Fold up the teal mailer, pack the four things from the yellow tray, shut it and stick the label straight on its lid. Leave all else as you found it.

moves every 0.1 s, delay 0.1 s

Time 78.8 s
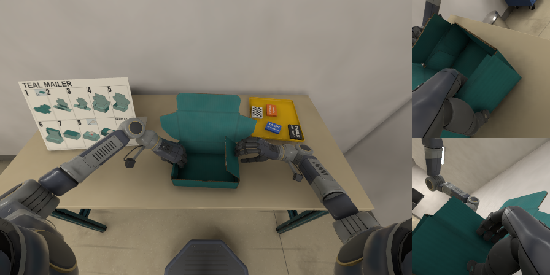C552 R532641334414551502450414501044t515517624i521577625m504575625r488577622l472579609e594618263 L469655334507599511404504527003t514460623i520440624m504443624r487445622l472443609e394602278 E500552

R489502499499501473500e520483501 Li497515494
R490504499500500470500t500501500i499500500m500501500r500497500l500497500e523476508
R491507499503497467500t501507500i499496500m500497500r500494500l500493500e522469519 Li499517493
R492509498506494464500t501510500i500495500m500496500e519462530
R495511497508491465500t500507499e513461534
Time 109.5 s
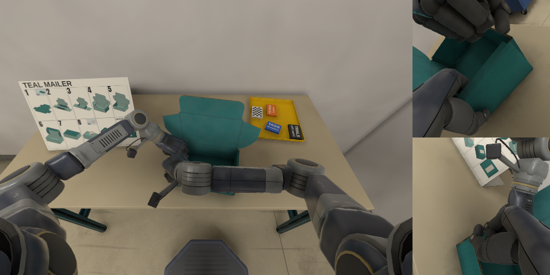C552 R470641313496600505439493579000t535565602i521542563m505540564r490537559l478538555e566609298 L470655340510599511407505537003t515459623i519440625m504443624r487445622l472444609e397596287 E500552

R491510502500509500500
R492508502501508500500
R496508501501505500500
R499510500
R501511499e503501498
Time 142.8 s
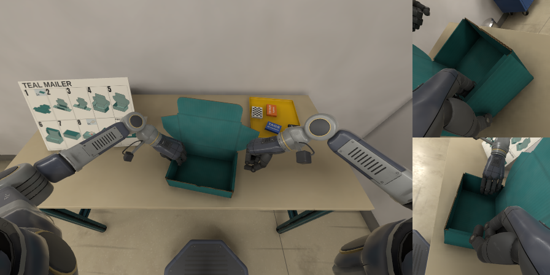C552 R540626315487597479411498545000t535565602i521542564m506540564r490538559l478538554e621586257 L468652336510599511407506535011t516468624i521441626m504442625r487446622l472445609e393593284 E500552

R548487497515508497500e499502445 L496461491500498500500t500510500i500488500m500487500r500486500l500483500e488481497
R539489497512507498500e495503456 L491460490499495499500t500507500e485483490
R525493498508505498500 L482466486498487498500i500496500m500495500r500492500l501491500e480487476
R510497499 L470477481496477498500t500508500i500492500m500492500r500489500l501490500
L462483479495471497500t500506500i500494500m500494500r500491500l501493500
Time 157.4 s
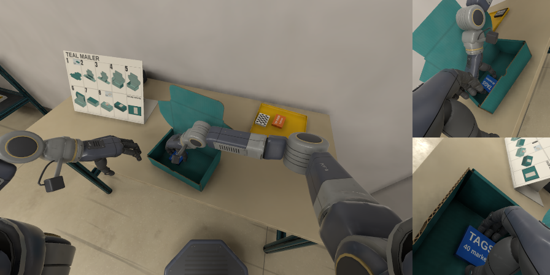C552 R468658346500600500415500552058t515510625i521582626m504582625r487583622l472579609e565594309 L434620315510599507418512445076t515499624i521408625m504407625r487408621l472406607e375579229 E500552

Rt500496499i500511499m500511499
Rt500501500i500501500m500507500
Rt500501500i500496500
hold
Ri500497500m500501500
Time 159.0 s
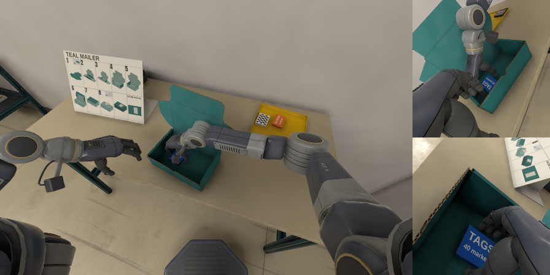C552 R469657346500600500415500552069t515505624i521588625m504590626r487589622l472589609e565594309 L434620315510599507418512445076t515499624i521408625m504407625r487408621l472406607e376579229 E500552

R500459499m499499500e503479509
R503452496e506475509
R518459485499500498500e519481503
R534472472499501497500e533489495
R546485461499501497500e542495487
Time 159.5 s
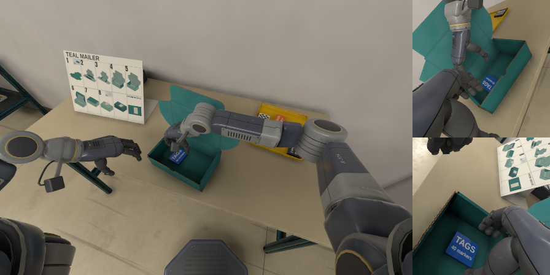C552 R476635340502600500415502553069t515505624i521588625m504588626r487589622l472589609e575584311 L434620315510599507418512445076t515499624i521408625m504407625r487408621l472406607e376579229 E500552

R553493456498501496500e546499480
R556498456497502495500e547499475
R557499458497502495500e548497470
R559498461498501496500e550495462
R562498466498501496500t500499500i500502500m500502500r500502500l500503499e551492453
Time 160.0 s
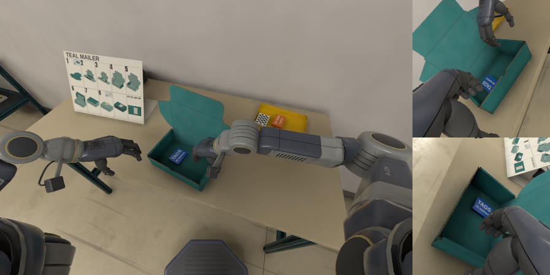C552 R503632319509600497417509555069t515505624i521588625m504588626r487589622l472589609e596583299 L434620315510599507418512445076t515499624i521408625m504407625r487408621l472406607e375579229 E500552

R565498474497501497500e551487442
R568497482497500498500e547483431
R570497492497500499500e538481426
R570497503497500500500e526483430
R568497515498499501500e514488445
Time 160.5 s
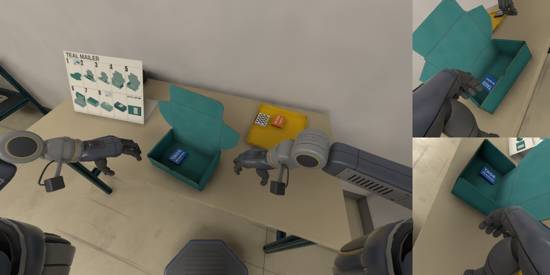C552 R544631310512599492418514556071t515504624i521590625m504590626r487591622l472592608e624574257 L434620315510599507418512445076t515499624i521408625m504407625r487408621l472406607e375579229 E500552

R565497526500499502500e506494463
R561497535501499503500e501501483
R557497541502499503500t500497500i500502500m500502500r500502500l500502499e499505500
R553497545502499503500e498506514
R550497547503498503500e496507525
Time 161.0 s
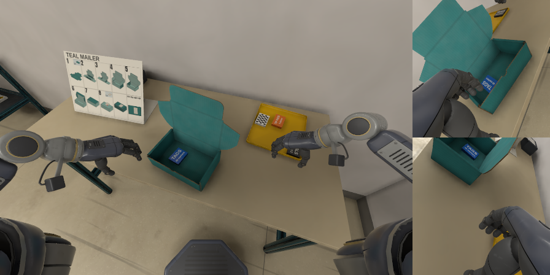C552 R574629328506600494417508555073t515503624i521591626m504591626r487592622l472592608e625574248 L434620315510599507418512445076t515499624i521408625m504407625r487408621l472406607e375579230 E500552

R548497549504499503500e494506532
R546497549503499502500e492502537
R539497542503499502500e491499536
R529498532503500502500e492497529
R516499516e495498517
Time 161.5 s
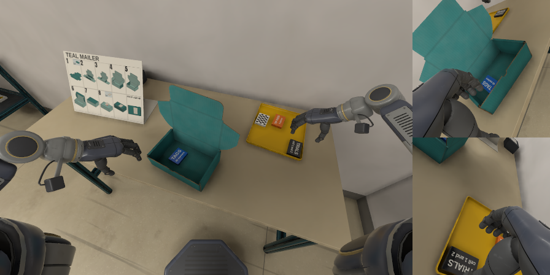C552 R598628353500600499415500553076t515501624i521592625m504592626r487592622l473591608e622576264 L434620315510599507418512445076t515499624i521408625m504407625r487408621l472406607e375579229 E500552

R505499504
R501499499
hold
hold
hold
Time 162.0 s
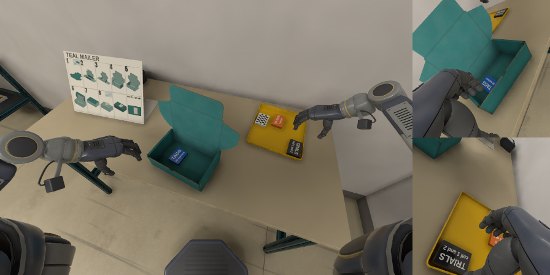C552 R601628356500600500415500553076t515501624i521592625m504592626r487592622l473591608e620576269 L434620315510599507418512445076t515499624i521408625m504407625r487408621l472406607e375579229 E500552

R496512502500498500500
R492527504500497500500
R489539507500497500500
R489544509500496500500e486519516
R491539507500497500500e487516514
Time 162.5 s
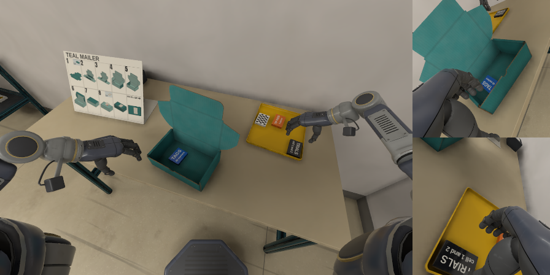C552 R597641359500600500413500549076t515501624i521592625m504592626r487592622l473591608e617582272 L434620315510599507418512445076t515499624i521408625m504407625r487408621l472406607e375579229 E500552

R495529503501498499500e491512509
R498519500
R499511499500500500500
R500507499
R499506499
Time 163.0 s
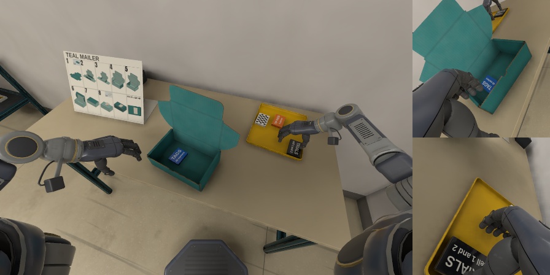C552 R595654361500600500412500547076t515501624i521592625m504592626r487592622l473591608e613588277 L434620315510599507418512445076t515499624i521408625m504407625r487408621l472406607e375579229 E500552

R497503500
R496502501
R494502502
R492501503t501504501
R491501503t501505501
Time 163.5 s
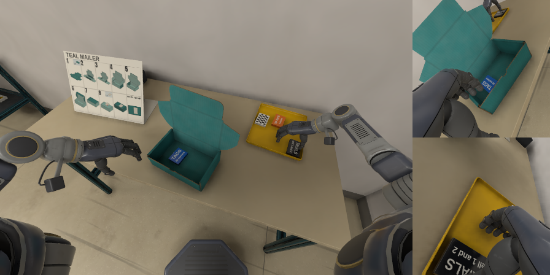C552 R593655362501600500412501547080t515497624i521592625m504592626r487592622l473591608e612588278 L434620315510599507418512445076t515499624i521408625m504407625r487408621l472406607e375579229 E500552

R492500503t501506501
R495497501t501507501
R499494499t500507500
R503492497t500502500
R506493496t499498500
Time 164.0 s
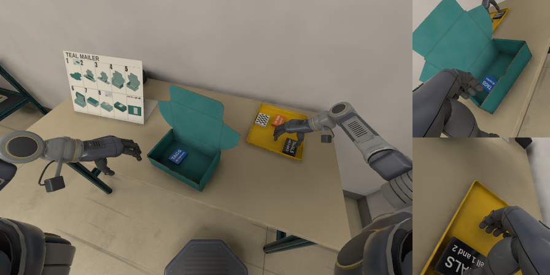C552 R591654363500600500412500547073t516504625i521592625m504592626r487592622l473592608e611588279 L434620315510599507418512445076t515499624i521408625m504407625r487408621l472406607e375579229 E500552

R505495496
hold
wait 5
R499499499
hold
hold
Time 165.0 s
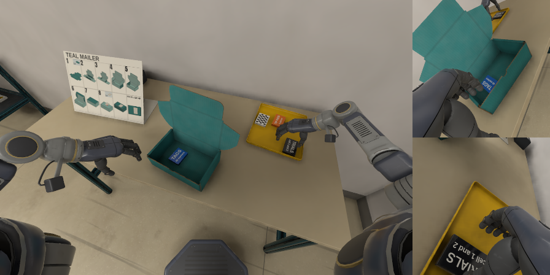C552 R592652362500600500412500547075t515502625i521592625m504592626r487592622l473592608e612588278 L434620315510599507418512445076t515499624i521408625m504407625r487408621l472406607e375579229 E500552

hold
R505500496t500503500i500496500m500497500r500496500l500499500
R509502493
R509506493500501500500i500497500r500497500
R507510495t500502500i500499500e500502498
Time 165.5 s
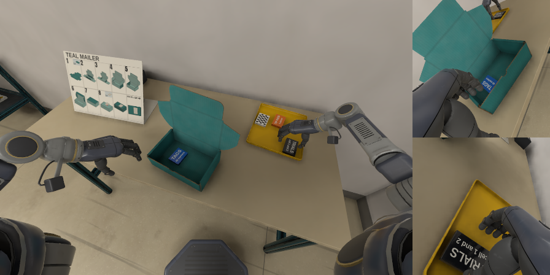C552 R595654360500600500412500547070t515504625i521588625m504589626r487589622l474587610e613589276 L434620315510599507418512445076t515499624i521408625m504407625r487408621l472406607e375579229 E500552

R504511497t500510500i500495500m500497499e499501501
R501509499t500501500i500499500m500499500
R499505499t500507500i500496500m500497500
Rt500496499i500503500m500501500
Rt500501499i500496500m500496500r500496500l499500499
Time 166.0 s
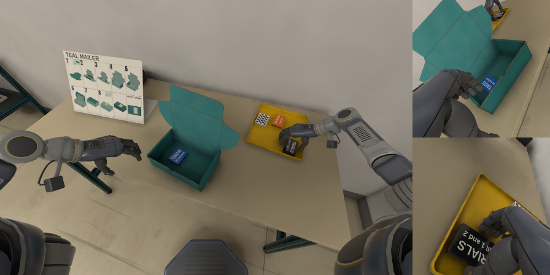C552 R596657359500600500412500547061t515510625i521585626m504587625r487589622l474587610e612589276 L434620315510599507418512445076t515499624i521408625m504407625r487408621l472406607e375579229 E500552

Rt500509500i500488500m500488500r500488500l499492499
Rt500512500i500489500r500488500
Rt500512500i500488500m500488500r500488500l499494499
Rt500505499i500497499m500499499r500495500l499496499
Rt501521496i500490498m501497498r500498500l500497500
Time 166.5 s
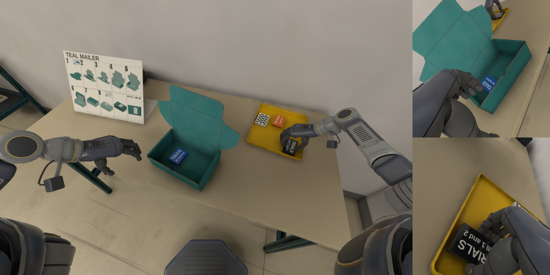C552 R596657359500600500412500547050t515512625i521577626m504577626r487577622l472578609e613589276 L434620315510599507418512445076t515499624i521408625m504407625r487408621l472406607e375579229 E500552

Rt502536491i500485496m501494498r500497499
Rt502538489i499481496m500492498r501495499
Rt502538489i499478496m500489498r501495499l500498500
R500499500
R500495500i500478495
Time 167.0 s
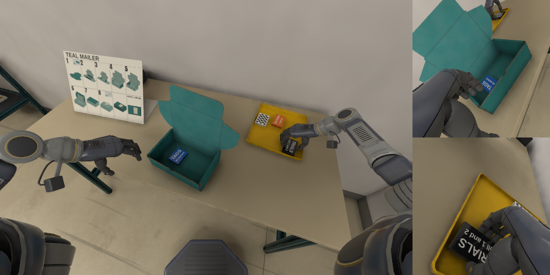C552 R596658359500600500412500547048t516515624i520578625m504578625r488578622l472575609e612589276 L434620315510599507418512445076t515499624i521408625m504407625r487408621l472406607e375579229 E500552

R500489499
R500474499
R499459498
R497449496e512476493
R492447492500501500500e513475490
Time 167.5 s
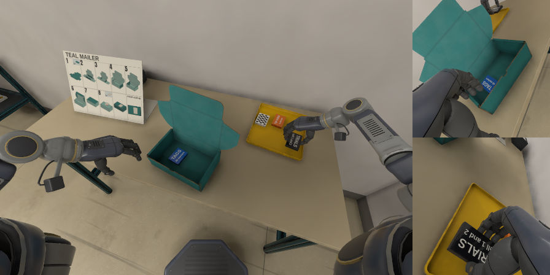C552 R596644359500600500412500548048t516515624i521578625m504578625r488578622l472574609e615585274 L434620315510599507418512445076t515499624i521408625m504407625r487408621l472406607e375579229 E500552

R476457481500502500500e513484480
R461472468500502500500e513491471
R452488459500502500500e511497468
R446499456500503501500e508502469
R444503455500503501500e505502475
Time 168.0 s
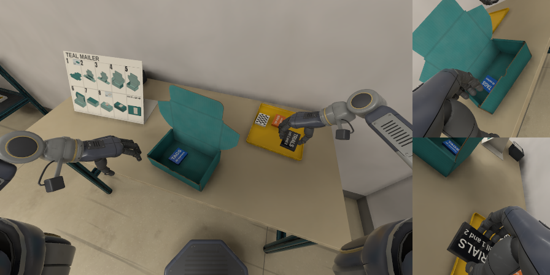C552 R578628344501600500414501551048t516515624i521578625m504578625r488578622l472574609e622577262 L434620315510599507418512445076t515499624i521408625m504407625r487408621l472406607e375579229 E500552

R444504455500503501500e503500481
R444504455500503501500t500537489e502498488
R444504455499503500500e501499497
R442504458499503500500e499502510
R439503465500503501500e493510526
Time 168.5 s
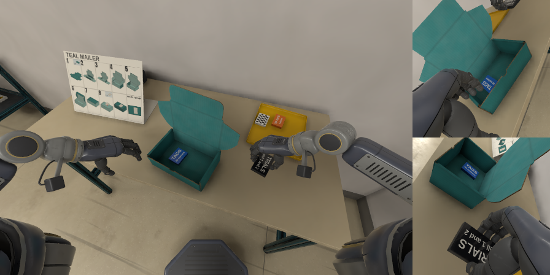C552 R546631320501600500417501556048t515515624i521578625m504578625r488578622l472574609e624577253 L434620315510599507418512445076t515499624i521408625m504407625r487408621l472406607e375579229 E500552

R435503478500503501500
R433504492500503501500
R434504510500504500500
R437503525500504500500
R442502536e445507558
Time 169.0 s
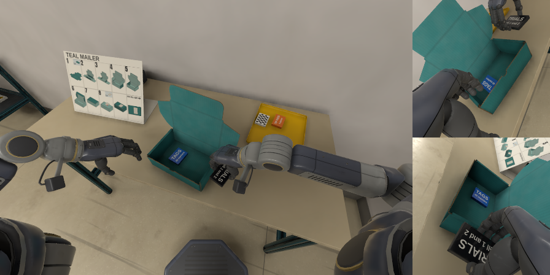C552 R510633316501600500421501561048t515515624i521578625m504578625r488578622l472574609e610588281 L434620315510599507418512445076t515499624i521408625m504407625r487408621l472406607e375579229 E500552

R448501542501502501500e449498547
R458500539501502501500
R469500531
R484499518501501501500
hold
